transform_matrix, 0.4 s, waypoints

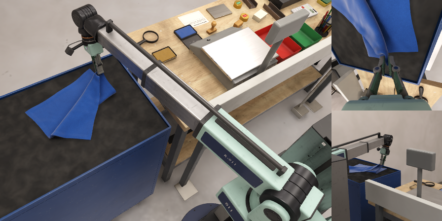R 270 -785 150, -2 33 -94, 3 -94 -33, 8. Base. Camera 580 -17 1117, -38 -40 -83, -83 54 12
matrix: 0.999 0.029 -0.017 0.270 0.033 -0.942 0.334 -0.785 -0.006 -0.334 -0.943 0.150; gripper: 0.008
base: 0.000 0.000 0.000

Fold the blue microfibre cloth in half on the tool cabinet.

matrix: 0.998 0.051 -0.028 0.275 0.057 -0.931 0.361 -0.807 -0.007 -0.362 -0.932 0.134; gripper: 0.007
